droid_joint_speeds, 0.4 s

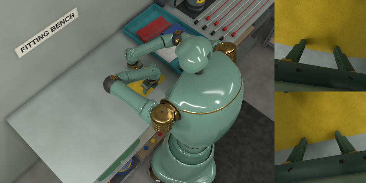R joints 78 7 -88 71 109 -103 -83, 516 -6 784, -16 0 -99, 1 100 0, 69. L joints 94 7 -117 107 91 -80 130, 399 -6 782, 8 0 -100, -2 -100 0, 69. Torso joints 287. Base. Camera -161 704 2330, 34 -36 -87, -72 -69 1

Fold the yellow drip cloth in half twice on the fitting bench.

[-0.01, -0.01, 0.00, -0.03, -0.02, 0.01, -0.02, 0.37, -0.02, 0.00, -0.01, -0.02, -0.02, 0.01, -0.01, 0.37, 0.000, 0.000, 0.000, 0.000]
